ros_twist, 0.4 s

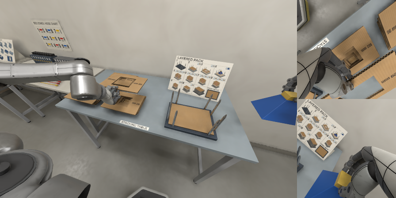R 567 -451 310, 10 -1 -99, 99 -6 11, 32, tips 14 25 134, 26 73 135, 7 74 135, -11 46 60. L 541 316 211, 99 -5 -15, 15 -1 99, 2, tips 16 -37 134, 25 -55 135, 6 -55 134, -11 -47 60. Base. Head 14 41. Camera 136 20 552, 73 19 -66, 25 -97 0

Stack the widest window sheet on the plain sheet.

right_twist: {linear: {x: 0.000, y: -0.001, z: 0.000}, angular: {x: 0.00, y: 0.00, z: 0.00}}
right_gripper: {position: 0.018}
right_thumb: {thumb_x: 0.000, thumb_y: 0.000, thumb_z: 0.000}
right_index: {index_x: 0.000, index_y: 0.000, index_z: 0.000}
right_middle: {middle_x: 0.000, middle_y: 0.000, middle_z: 0.000}
right_ring: {ring_x: 0.000, ring_y: 0.000, ring_z: 0.000}
left_twist: {linear: {x: -0.003, y: -0.236, z: 0.013}, angular: {x: -0.02, y: -0.15, z: 0.00}}
left_gripper: {position: 0.000}
left_thumb: {thumb_x: -0.002, thumb_y: -0.001, thumb_z: 0.002}
left_index: {index_x: 0.000, index_y: 0.000, index_z: 0.000}
left_middle: {middle_x: 0.000, middle_y: 0.000, middle_z: 0.000}
left_ring: {ring_x: 0.000, ring_y: 0.000, ring_z: 0.000}
cmd_vel: {linear: {x: 0.000, y: 0.000}, angular: {z: 0.000}}
head: {pan: 0.00, tilt: 0.00}
